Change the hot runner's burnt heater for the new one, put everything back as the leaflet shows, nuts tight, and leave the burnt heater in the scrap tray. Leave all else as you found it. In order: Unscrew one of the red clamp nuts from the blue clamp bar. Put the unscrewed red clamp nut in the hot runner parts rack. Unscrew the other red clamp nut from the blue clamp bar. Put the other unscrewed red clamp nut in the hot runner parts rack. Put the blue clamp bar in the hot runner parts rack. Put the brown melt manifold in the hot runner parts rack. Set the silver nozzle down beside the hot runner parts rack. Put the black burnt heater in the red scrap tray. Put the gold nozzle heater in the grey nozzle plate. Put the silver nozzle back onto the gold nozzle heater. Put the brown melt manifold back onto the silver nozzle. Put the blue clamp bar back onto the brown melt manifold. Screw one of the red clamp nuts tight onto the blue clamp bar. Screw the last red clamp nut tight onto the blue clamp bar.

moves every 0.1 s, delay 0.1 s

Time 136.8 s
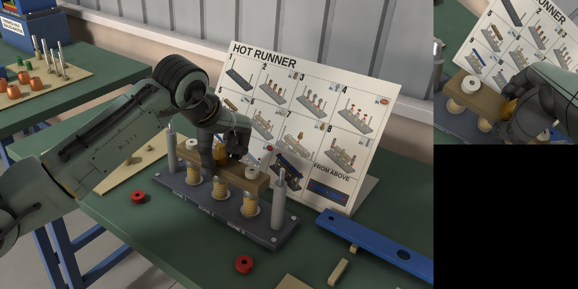C534 R499623420500600498565502576038t519526649i531583650m509583650r487551567e418590345

hold
R500500499t500501500i500501500m500500499
Rt500500499m500501500
Rt500496500i500505500m500505500r500500501
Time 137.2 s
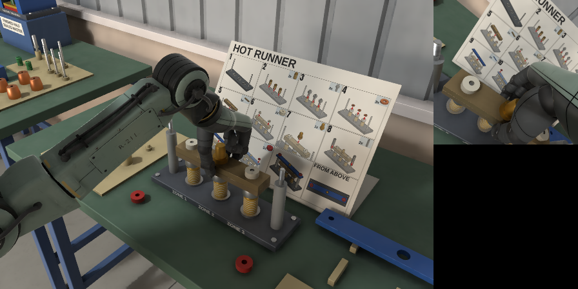C534 R499623420500600498565502576043t519523649i532585650m509585650r487551567e418590346

R499499499t500494500i500507500m500508500r500498506
R500495499t500493500i499509499m499509499r500497508
R500490500t500493500i499509500m499509500r500498508
R501482500t500492500i499510500m500509500r500499506
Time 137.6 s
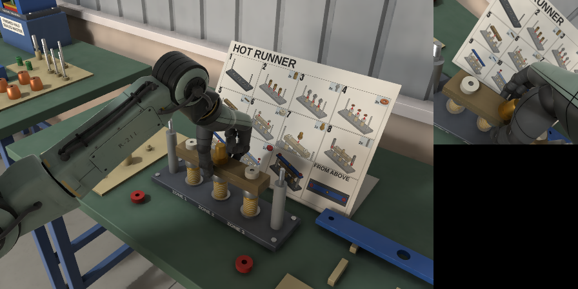C534 R499621420500600498565502576058t519517648i531594650m508595650r487549574e418590346

R501476500m500506500r500500504
R501476500
R501480500r500500501
R508485499
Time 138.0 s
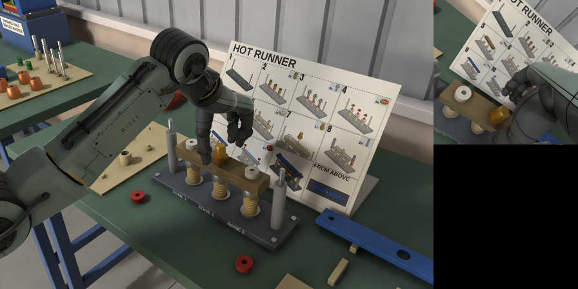C534 R500611420500600498565502576073t519510649i530602650m508602650r487548579e421589348

R518489500
R530494500
R541496500
R548498496
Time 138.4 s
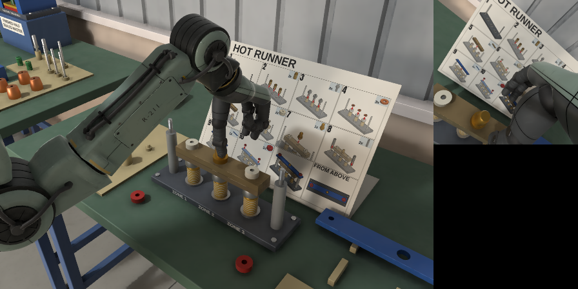C534 R510607420499600498565502576073t519510649i530602650m508602650r487548579e428588352

R551499491501500500500
R550500486
R549500482
R549499479
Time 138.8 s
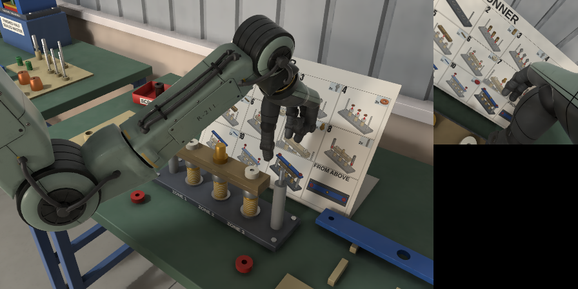C534 R532607415498600498564502577073t519510649i530602650m508602650r487548579e444584356

R548499478
R547500476
R546502474501501498500
R544505473
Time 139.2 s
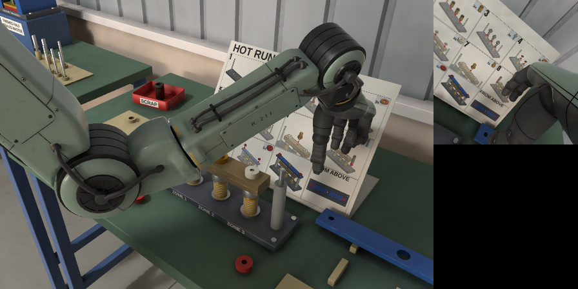C534 R553607405499600499564502577073t519510649i530602650m508602650r487548579e459578356

R542510472
R540516470
R536523469
R528530469
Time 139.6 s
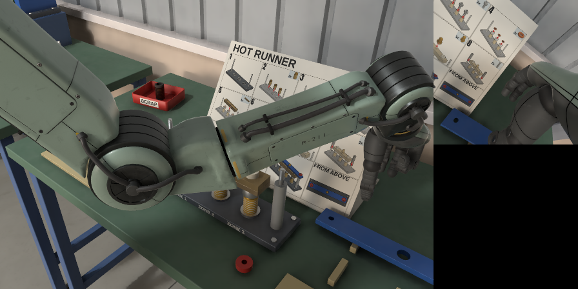C534 R572613391499600499565501576073t519510649i530602650m508602650r487548579e472571352

R520535471
R513535475
R510531480501500499500
R507528486
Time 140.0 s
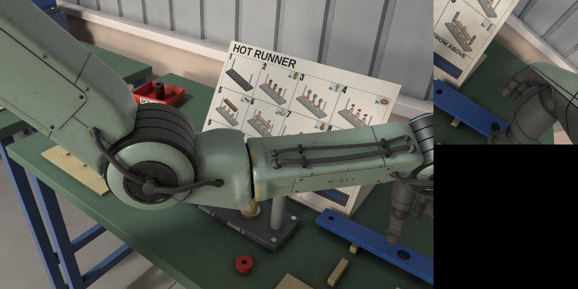C534 R580628379499600500565501576073t519510649i530602650m508602650r487548579e479566347

R505522491
R502516495
R501509499
R500504500
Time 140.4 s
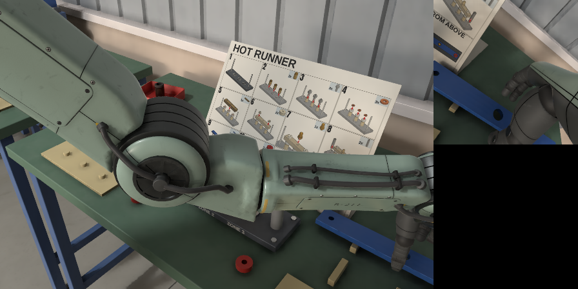C534 R582637375499600501565500576073t519510649i530602650m508602650r487548579e483563345

hold
hold
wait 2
R500501501
R500501502
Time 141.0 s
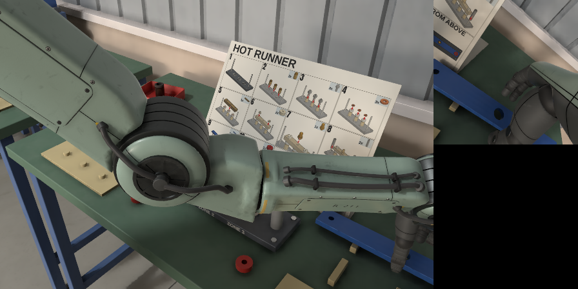C534 R582637375500600500565500576073t519510649i530602650m508602650r487548579e483563345

hold
hold
hold
R501505501t500504500i500497500m500496500
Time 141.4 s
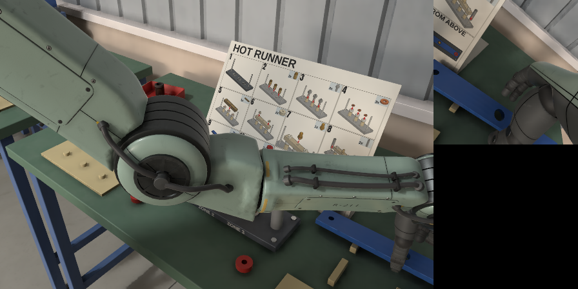C534 R583637376500600500565500576073t519510649i530602650m508602650r487548579e483562345

R501510502500501500500t500508500i500494500m500493500
R501512502t500510500i500491500m500490500
R501511501t500511500i500490500m500490500
R501506500t500510500i500489500m500490500
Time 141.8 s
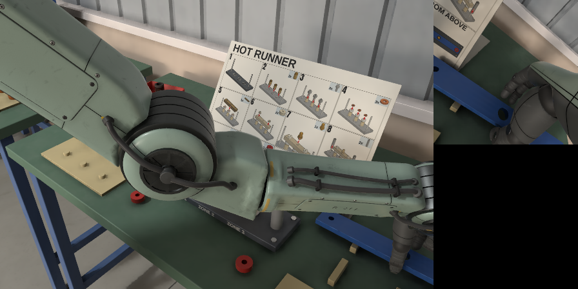C534 R583642377500600500565500576056t519519649i530594650m508593650r487548579e484561346

Rt500509500i500489500m500490500
Rt500497500i500489500m500490500
R501500500t500495500i500498500m500499500
Rt501519496i499492498m500493497r500500499
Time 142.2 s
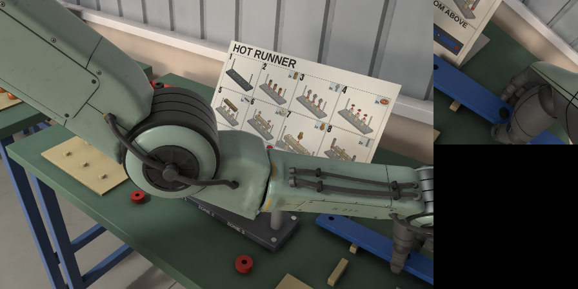C534 R583643377500600500565500576042t519522649i531582651m508582651r487548579e485560346

Rt504541488i498486495m499487494r500500497
Rt505551481i498477491m499478490r500500496
Rt505547482i498476491r500500496
Rt505548481i497473491m499475489r500500497
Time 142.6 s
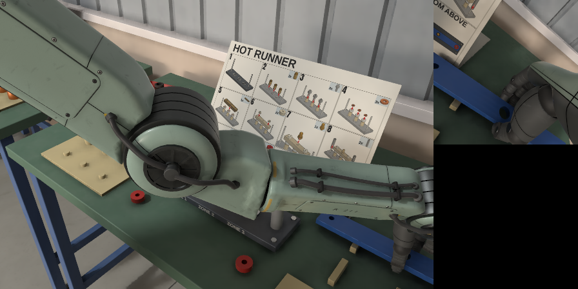C534 R583643376500600500565500576038t520526648i531582650m509582649r487548576e485560346

R500499501r500500497
R500497501r500501497
R500495500
R500490500i497474491r500501497
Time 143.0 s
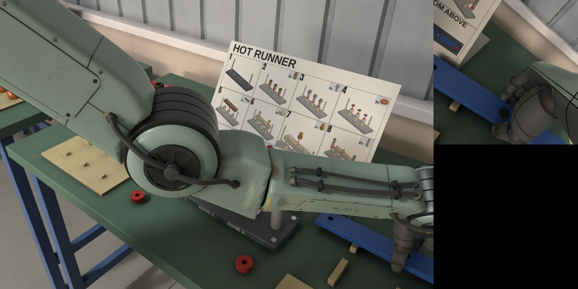C534 R583643377500600500565500576037t519526648i531582650m509582649r487549572e485560346

R500486500
R500487500r500501497
R500489501
hold
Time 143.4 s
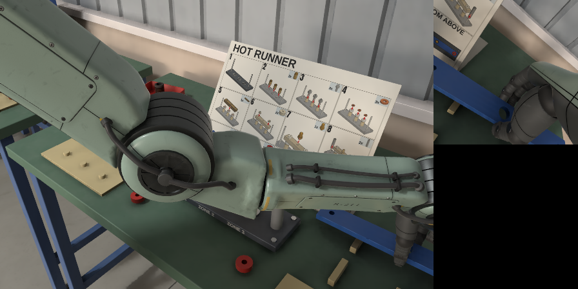C534 R583638377500600500565500576037t519526649i531581650m510582649r487550568e484562346

R500497500r499501499
hold
hold
hold
R499493500
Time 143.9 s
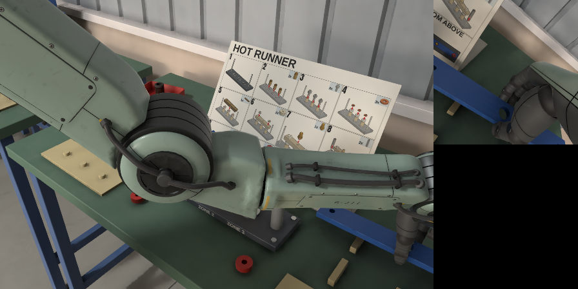C534 R583637377500600500565500576037t519526649i531581650m510582649r486551567e483562346

R498487501
R494478503
R490470505
R486463507t507549481
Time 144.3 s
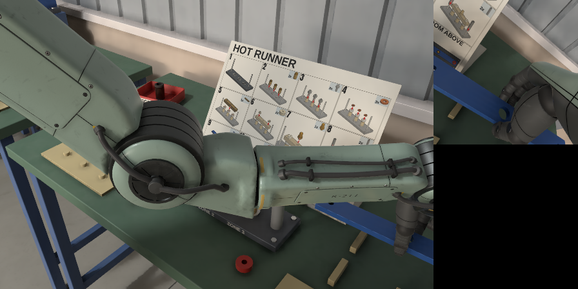C534 R582631378500600500565500576037t519526649i531581650m510582649r486551567e481564346

R483461508
R479458511
R474455513
R469456516
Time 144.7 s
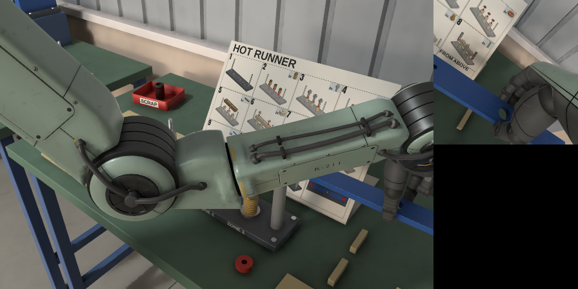C534 R573613382501600500566499576037t520525649i531581650m510582649r486551567e474570347

R464462518
R459470521
R455478524
R453486525
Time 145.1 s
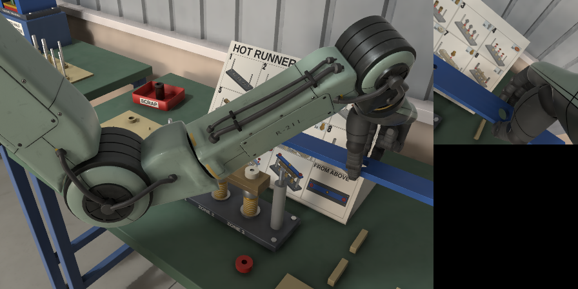C534 R557598390501600500566499575037t520525649i531581650m510582649r486551567e465576350

R451492526
R450496526501500500500
R450499525
R451500525
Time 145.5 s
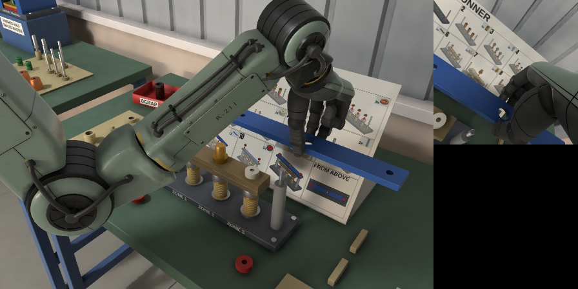C534 R535595402502600501566498575037t520525649i531581650m510582649r486551567e450582353

R451500525
R452501525
R454502524
R459504521
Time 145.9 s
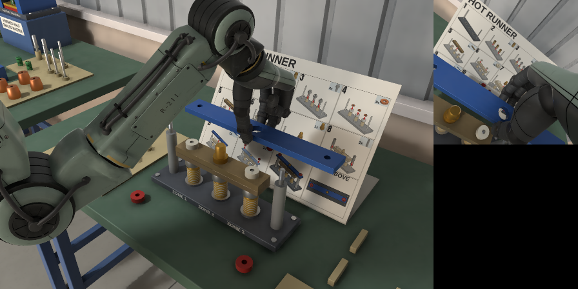C534 R514596413502600501566498575037t520525649i531581650m510582649r486551567e435587353

R464507518
R475511513
R486515508
R494514503
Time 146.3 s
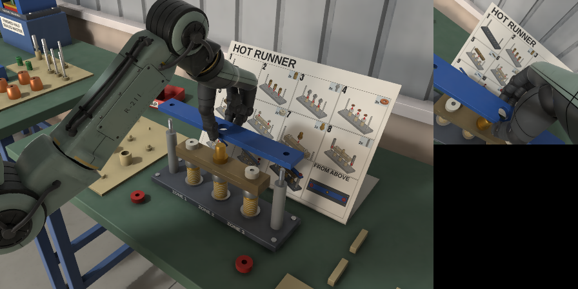C534 R500601420501600501566499575037t520525649i531581650m510582649r486551567e425589351

R498510501
R500505499
hold
R500498500
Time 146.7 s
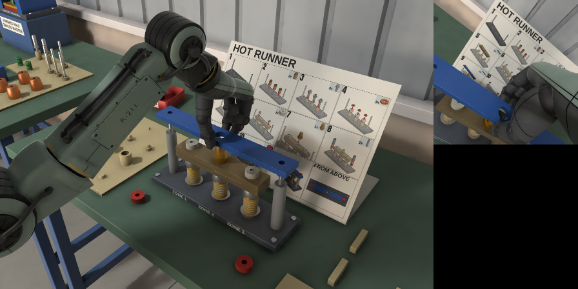C534 R500605421501600501566499575037t520525649i531581650m510582649r486551567e423589349

hold
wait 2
R500499499500499500500
hold
R500499499500498500500
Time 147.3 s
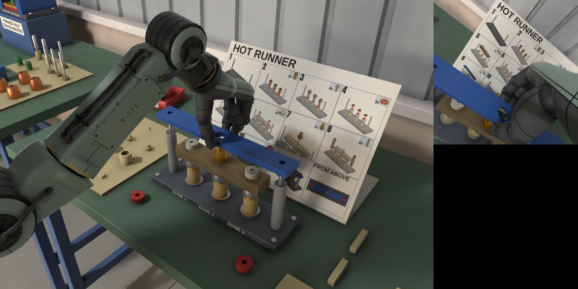C534 R500605421501600501565499576037t520525649i531581650m510582649r486551567e423589349

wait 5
R500498499
hold
hold
Rt506549480i496475491m497476490
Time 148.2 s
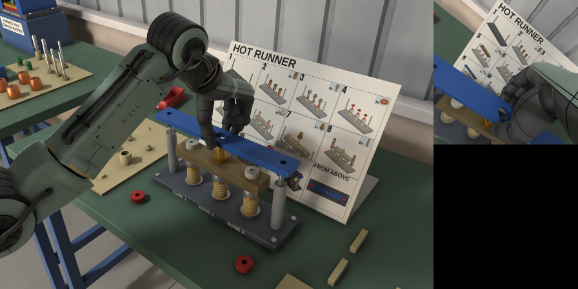C534 R500605420501600501564499577037t520525649i531581650m510582649r486551567e423589349

R499499500500500501500
R499500500
hold
hold
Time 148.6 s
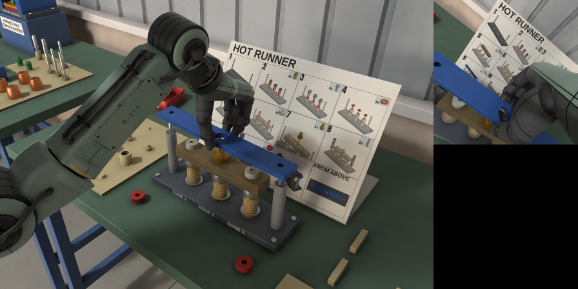C534 R499606420500600501564499577037t521525649i530582650m507581649r486551567e423589349

R500500500
R500501500m499478491
R500502500
R500503500
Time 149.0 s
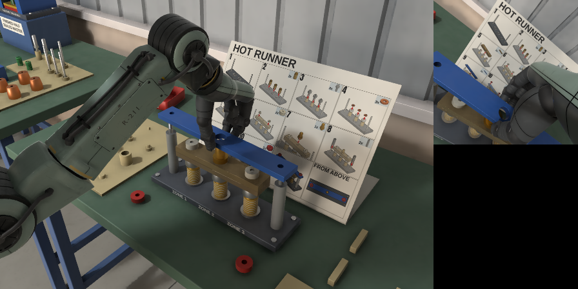C534 R500606421500600501564499577037t521525649i530582650m507581649r486551567e423589349

hold
R500503500t504549480
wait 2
R500501500
R500499500
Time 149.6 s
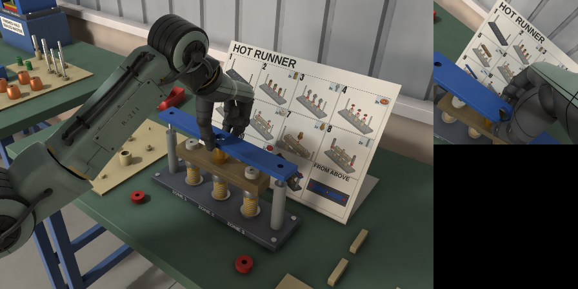C534 R499606421500600501564499577037t521525649i529582650m506581649r486551567e423589349

R500499500500497500500t503549481
R500498500500494500500
R500499500
R500501500
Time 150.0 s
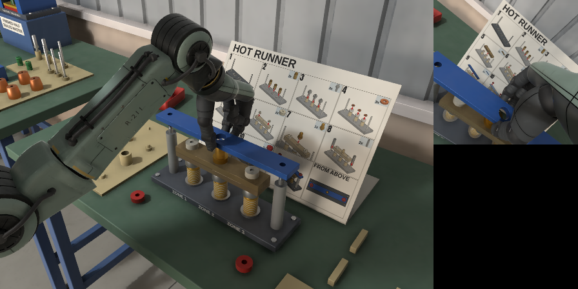C534 R500606421500600501560499580037t520525649i529582650m506581650r486551567e423589349

R500502500
R500501500
Rt503549480
hold
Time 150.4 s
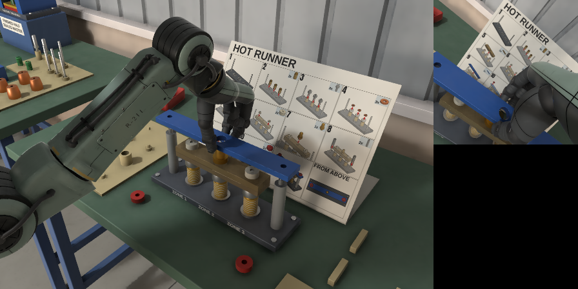C534 R500607421500600501560499580037t520525649i529582650m506581650r486551567e423589349

hold
R499499500
R499500500
R499501500
R499502500
R499505499t502549480m501477490
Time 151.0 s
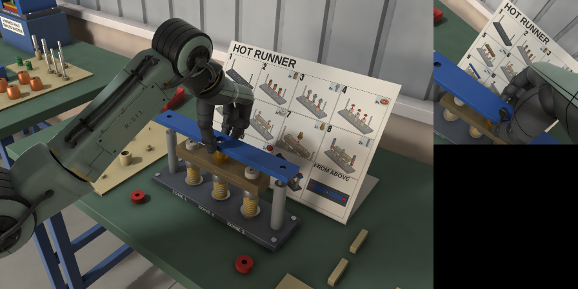C534 R499608421500600501560499580037t520526649i529582650m506581650r486551567e423589348

R500508499
R500510500
R499511499
R499508499
